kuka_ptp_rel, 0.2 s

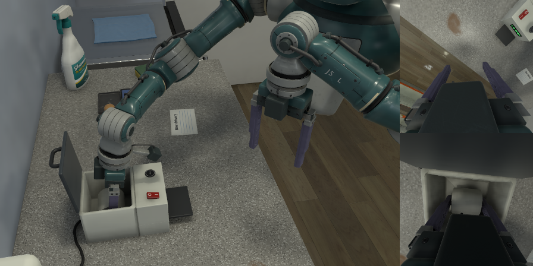R joints 51 29 -45 51 42 -79 56, 447 -307 946, 12 -12 -99, -70 -71 0, 69. L joints 78 5 -65 97 80 -115 87, 295 -2 1156, 0 0 -100, 0 -100 0, 80. Torso joints 712. Camera 838 197 1647, -64 -44 -63, -56 83 0

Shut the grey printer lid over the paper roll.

R: PTP_REL {A1 0.27, A2 0.46, A3 0.17, A4 1.30, A5 0.14, A6 -1.20, A7 0.37}
